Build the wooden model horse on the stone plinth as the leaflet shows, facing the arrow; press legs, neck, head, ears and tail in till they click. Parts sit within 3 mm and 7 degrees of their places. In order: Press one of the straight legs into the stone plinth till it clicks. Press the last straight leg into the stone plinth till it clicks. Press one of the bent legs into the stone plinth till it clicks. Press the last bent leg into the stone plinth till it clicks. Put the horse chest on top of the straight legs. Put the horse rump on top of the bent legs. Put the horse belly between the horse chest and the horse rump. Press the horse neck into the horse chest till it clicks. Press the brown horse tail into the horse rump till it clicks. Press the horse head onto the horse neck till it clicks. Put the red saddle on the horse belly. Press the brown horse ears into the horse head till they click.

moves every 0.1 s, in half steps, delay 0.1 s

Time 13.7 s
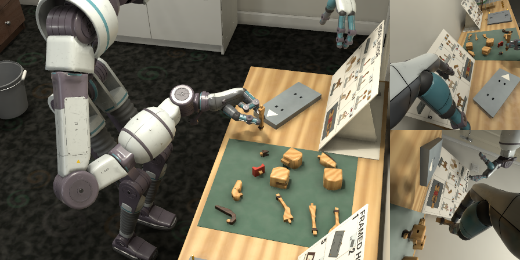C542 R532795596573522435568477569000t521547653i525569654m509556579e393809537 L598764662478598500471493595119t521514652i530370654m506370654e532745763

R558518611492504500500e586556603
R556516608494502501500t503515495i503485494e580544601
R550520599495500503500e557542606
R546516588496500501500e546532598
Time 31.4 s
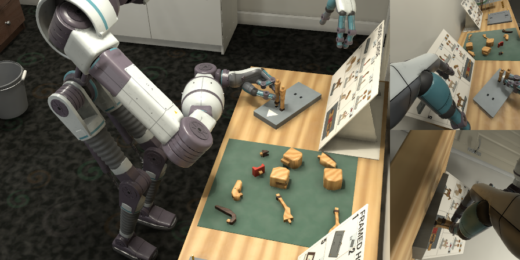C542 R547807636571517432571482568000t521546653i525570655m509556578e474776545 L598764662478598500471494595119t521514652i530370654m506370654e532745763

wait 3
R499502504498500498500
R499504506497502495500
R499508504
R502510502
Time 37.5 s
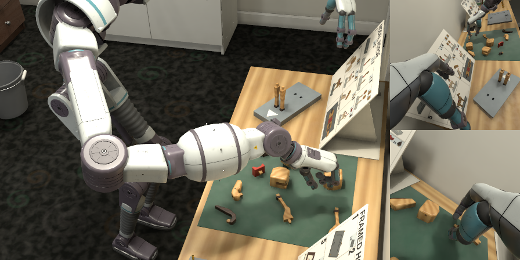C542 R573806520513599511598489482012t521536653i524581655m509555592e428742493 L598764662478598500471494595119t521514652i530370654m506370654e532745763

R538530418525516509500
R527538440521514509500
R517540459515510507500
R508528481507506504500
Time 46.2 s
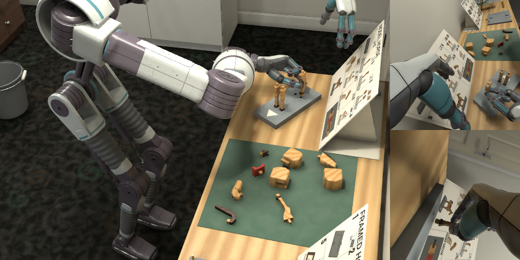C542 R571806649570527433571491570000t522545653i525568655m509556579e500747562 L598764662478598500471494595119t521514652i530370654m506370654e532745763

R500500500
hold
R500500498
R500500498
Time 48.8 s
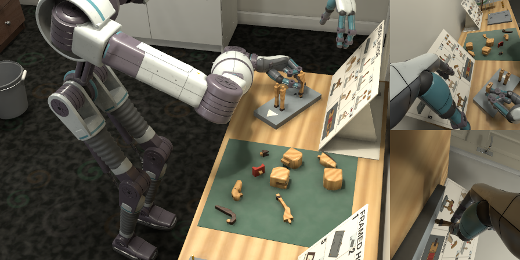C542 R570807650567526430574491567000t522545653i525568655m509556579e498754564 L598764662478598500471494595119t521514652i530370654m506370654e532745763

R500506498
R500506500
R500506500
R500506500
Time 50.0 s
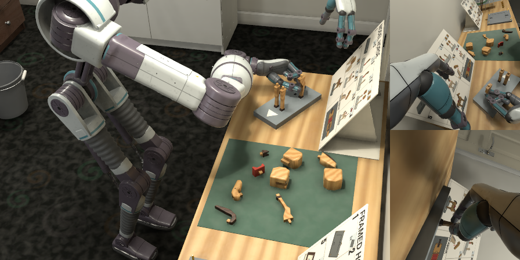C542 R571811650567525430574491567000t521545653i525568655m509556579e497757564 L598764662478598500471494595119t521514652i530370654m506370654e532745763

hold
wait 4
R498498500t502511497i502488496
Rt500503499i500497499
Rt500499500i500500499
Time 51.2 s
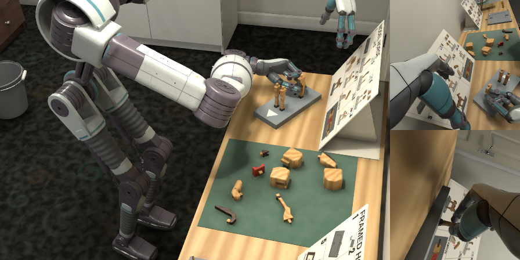C542 R570810650567526430574491567000t521543653i525571656m509556579e497757564 L598764662478598500471494595119t521514652i530370654m506370654e532745763

R487494514t500492500i498509499m500499505
R482492519t500492500i498511499m500498509
R479486522502500500500i499507499m500499509
R471460520511502505500t500499500m500501505e504492499
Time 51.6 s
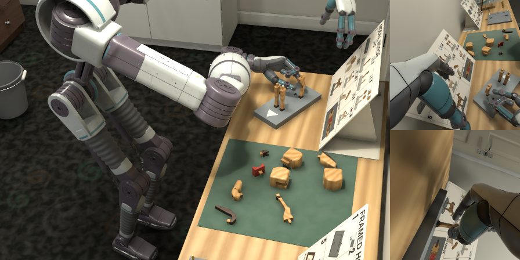C542 R566807654567527431574490567012t521535653i523581654m509554588e497757566 L598764662478598500471494595119t521514652i530370654m506370654e532745763

R463432508520504511500m499501504e501482478
R463412473529506517500e485476437
R469408436536506522500m500500503e464476400
R476420403540506523500m500500502e445476375
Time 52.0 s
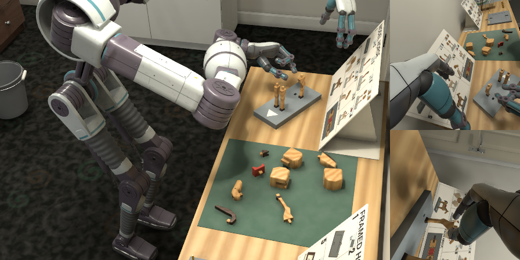C542 R558790647559551438577486562012t521535653i523581654m508555591e494753554 L598764662478598500471494595119t521514652i530370654m506370654e532745763

R480440385540508523500m500500502e429480368
R484460376538508523500e414484367
R487474372537508520500e403484372
R489486371533508519500e393484380
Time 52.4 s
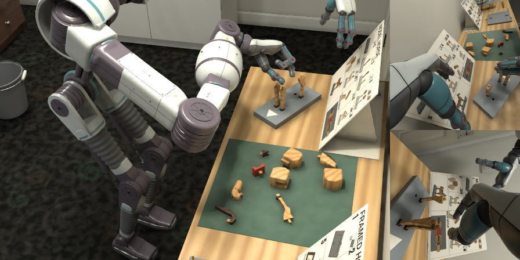C542 R554783621546575452583483553012t521535653i523581654m508555593e477749526 L598764662478598500471494595119t521514652i530370654m506370654e532745763

R489494371533508519500e387480389
R489502371533510519500e382478401
R489510371531510517500e380478410
R492514369529508517500e380474421
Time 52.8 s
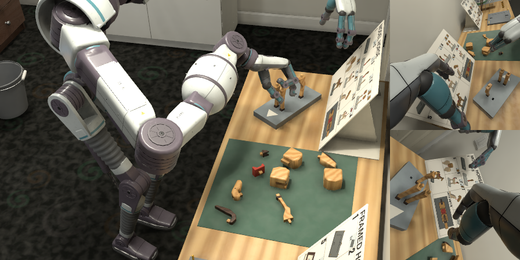C542 R552784598534588466588483545012t521535653i523581654m508555593e452744504 L598763662478598500471494595119t521514652i530370654m506370654e532745763

R489522371529508517500e383474434
R491522373529508517500e391472446
R491528373529508517500e401472456
R490534375529508517500e413476467
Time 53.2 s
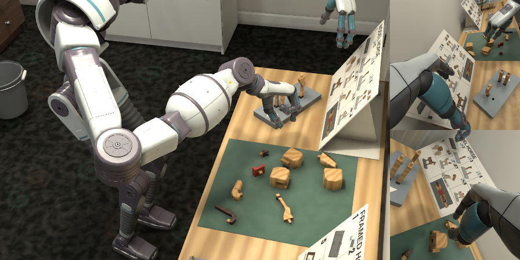C542 R549791569520597486592486536012t521535653i523581654m508555593e429739492 L598764662478598500471494595119t521514652i530370654m506370654e532745763

R490536375529510517500e420476472
R490540377529510517500
R490544379527508518500
R491546383527508516500
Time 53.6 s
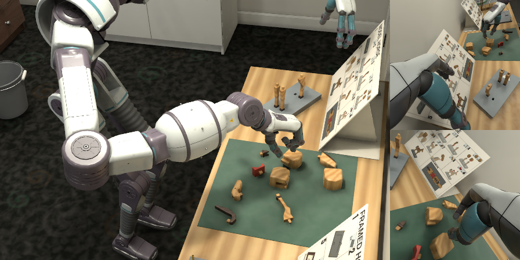C542 R547799544507600506596492528012t521535653i523581654m508555593e415735488 L598764662478598500471494595119t521514652i530370654m506370654e532745763

R492548388527510516500
R491550400523510515500
R493550419520508513500
R494550441516506510500e501516504
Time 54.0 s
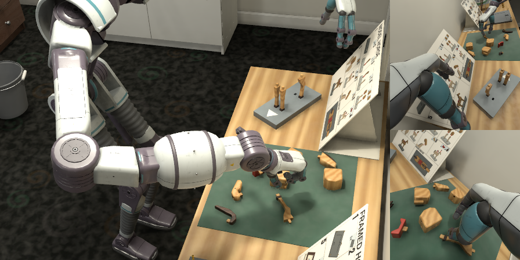C542 R545808526498598521598497521012t521535653i523581654m508555593e410737487 L598764662478598500471494595119t521514652i530370654m506370654e532745763

R496548462514504509500e507516506
R498528481e505508503
R499510496
hold
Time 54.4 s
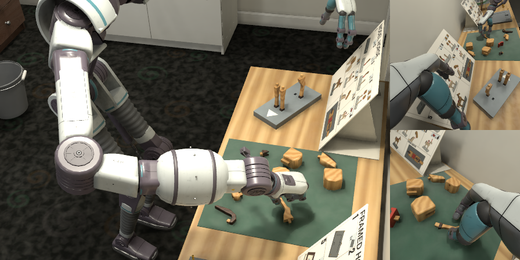C542 R544815521495596527598500520012t521535653i523581654m508555593e411739488 L599764662478598500471494595119t521514652i530370654m506370654e532745763

hold
hold
R500506498
R500510498
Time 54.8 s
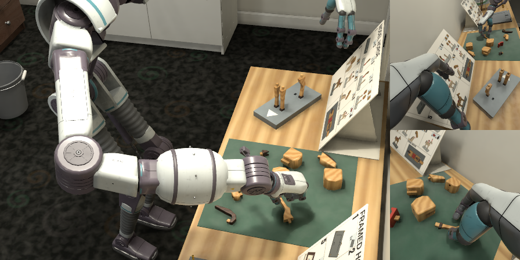C542 R544816521495596527598500520012t521535653i523581654m508555593e411739488 L598764662478598500471494595119t521514652i530370654m506370654e532745763

R500510500
R500510500
R498510500
R498510500
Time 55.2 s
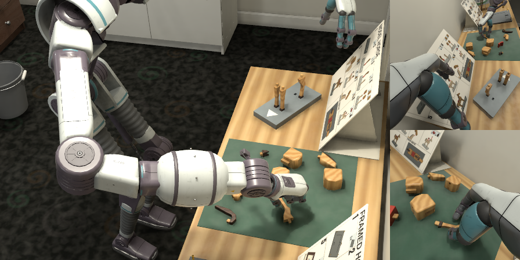C542 R544817521495596527598500520012t521535653i523581654m508555593e412740488 L598764662478598500471494595119t521514652i530370654m506370654e532745763

R500510500
R500510500
R500510500
R500510500
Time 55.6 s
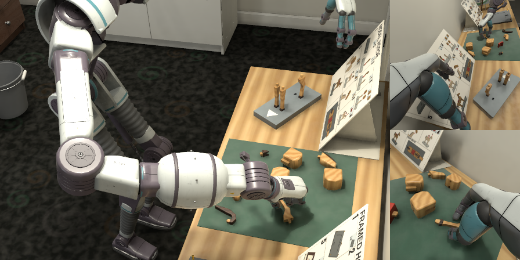C542 R544820521495596527598500520012t521535653i523581654m508555593e412741489 L598764662478598500471494595119t521514652i530370654m506370654e532745763

R500510500
R500510500500502498500
R500500500500500500500i500500501
hold
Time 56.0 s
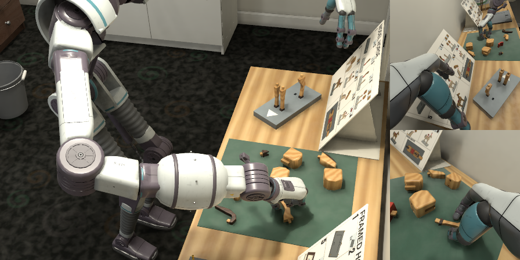C542 R544820521495596527598500519012t522536653i523581655m508555593e412742489 L598764662478598500471494595119t521514652i530370654m506370654e532745763

hold
hold
hold
hold
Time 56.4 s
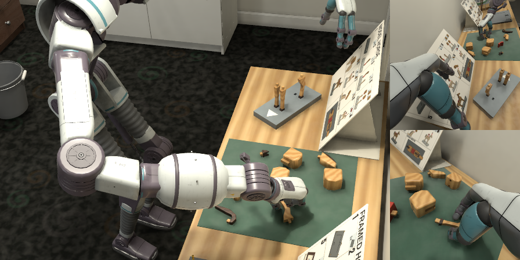C542 R544820521495596527598500520012t522536653i523581655m508555593e412742489 L598764662478598500471494595119t521514652i530370654m506370654e532745763

Rt500501501i500496500
Rt500503501i500494500
Rt500504500i501493499
Rt500506500i501493500
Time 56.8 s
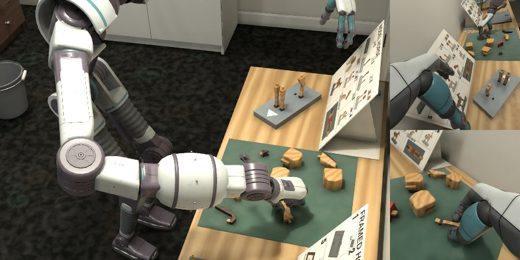C542 R544820521495596527598500520008t522537654i524576655m508555593e412741489 L598764662478598500471494595119t521514652i530370654m506370654e532745763

Rt500506500i501494500
Rt499505500i500495500
Rt500506500i501494500
Rt500507499i501494500
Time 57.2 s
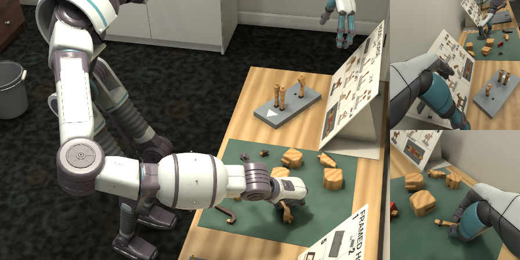C542 R544820521495596527598500519000t522542654i524570656m508555593e412741489 L598764662478598500471494595119t521514652i530370654m506370654e532745763

Rt500505498i501495498
Rt501511496i502489495m500500497
Rt501516494i502485493m500499496
Rt501512496i502489496
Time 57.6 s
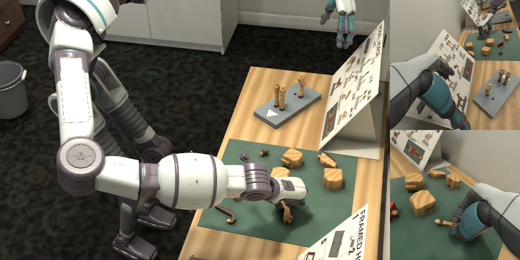C542 R544820521495596527598500520000t522544653i525568655m508554590e412742489 L598764662478598500471494595119t521514652i530370654m506370654e532745763

Rt500507498i501493498m500500496
Rt501507498m500500496
R500496500i501492497m500500496
R500490500m500500496
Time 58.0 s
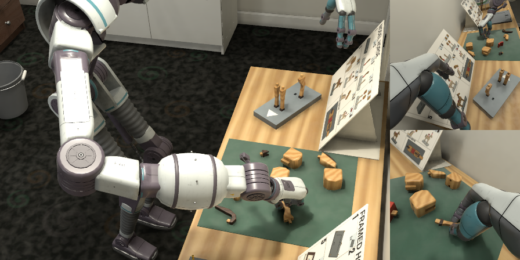C542 R544820521495596527598500520000t522545653i525569655m508554586e412741489 L598764662478598500471494595119t521514652i530370654m506370654e532745763

R500482500
R499470504498500498500m501500496
R501450513493500496500
R504432528487498495500m500501497
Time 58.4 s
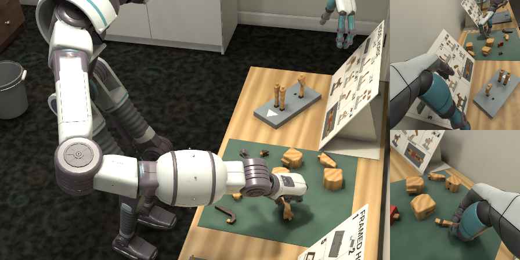C542 R544812523497597523598499520000t522545653i525569655m509554581e410739488 L598764662478598500471494595119t521514652i530370654m506370654e532745763

R509422553480496496500t501508498i501490497m500501498
R514420579475494494500t502510497i502489496m500501498e522464494
R516424598473494494500t502512496i502487495m500501499e535470499
R518432606473494494500t502514496i503485495e548478504
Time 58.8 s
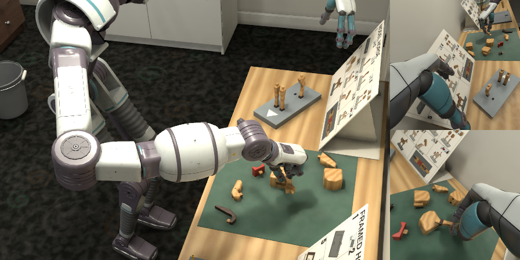C542 R547795539501600505597498524000t522545653i525568655m509556579e414732487 L598764662478598500471494595119t521514652i530370654m506370654e532745763

R517442610473494492500t502516495i503484494e561490511
R516450614471494492500t502517495i503483494e572494516
R515454618471494492500i502483493e583496522
R517458620472494490500e594498529
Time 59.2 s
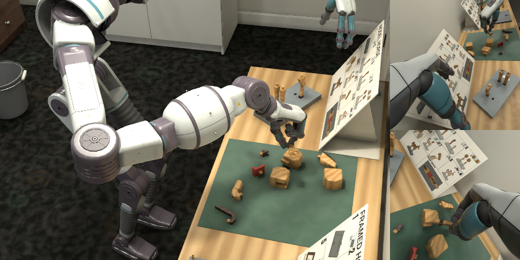C542 R550784563508599485596497528000t521545653i525568655m509556579e429730490 L598764662478598500471494595119t521514652i530370654m506370654e532745763

R516464622472494490500e603502537
R516470622472492490500e609502546
R516472622472492488500e612500557
R514480624470492485500e617500566
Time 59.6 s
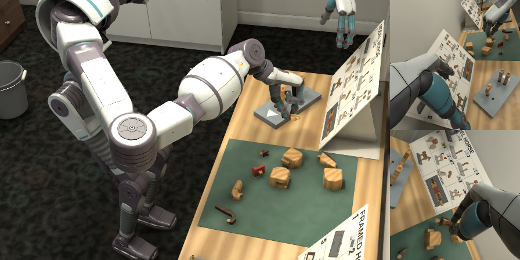C542 R554779585516593468594495533000t521545653i525568655m509556579e451731500 L598764662478598500471494595119t521514652i530370654m506370654e532745763

R512486625470490485500e618504579
R511492627468488485500e618502589
R514496626469488483500e614498598
R514506626469488483500e610500608
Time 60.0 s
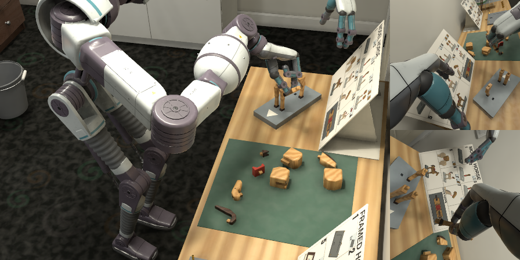C542 R557776614532580449590492543000t521545653i525568655m509556579e476731518 L598764662478598500471493595119t521514652i530370654m506370654e532745763

R512514625467488481500e602502616
R512522625466484478500e591504620
R512534621464482478500e579504624
R512550613464482478500e568510621
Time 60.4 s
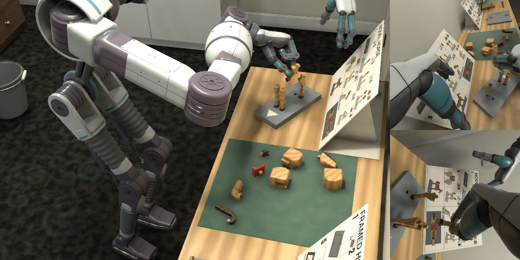C542 R560781640549559435583491555000t521545653i525568655m509556579e496732544 L598764662478597500471493595119t521514652i530370654m506370654e532745763

R513564601464480476500e555516614
R515578583466480476500e539522601
R517586555472482480500e519538572
R516582528477484483500e493568533
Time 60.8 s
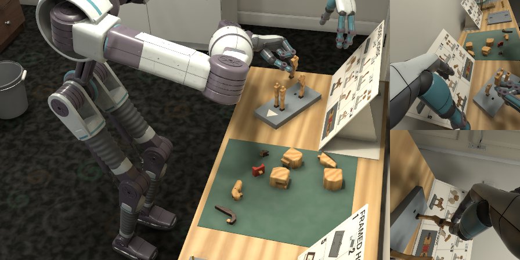C542 R564796655565533432574492567000t521545653i525568655m509556579e504737566 L599764662478598500471494595119t521514652i530370654m506370654e532745763

R514576503486488491500e475584501
R512558490491492494500e472568488
R508532490e482534488
Rt504517494
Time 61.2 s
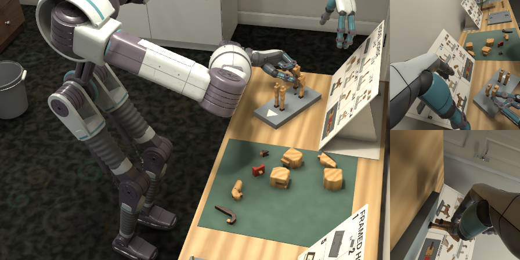C542 R567805655569526433571492570000t521545653i525568655m509556579e500750566 L598764662478598500471494595119t521514652i530370654m506370654e532745763

Rt504516495i503484494
R498504498t503511497i502489496
Rt502507498i501493498
hold
